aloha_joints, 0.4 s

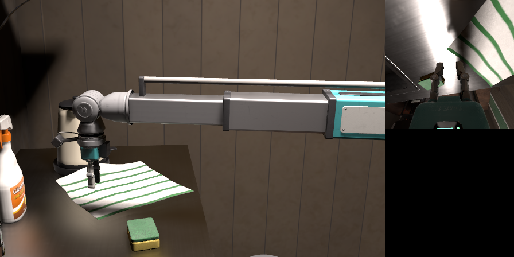R joints 56 209 201 0 -90 3, 546 -741 1015, 0 0 -100, -86 -52 0, 24. Torso joints 710. Camera 1208 135 1486, -73 -61 -30, -64 77 0
[0.981, 0.209, 0.201, -0.001, -1.565, 0.046, 0.34, 0.710]

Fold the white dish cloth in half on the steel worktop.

[0.981, 0.209, 0.201, -0.001, -1.565, 0.046, 0.34, 0.663]
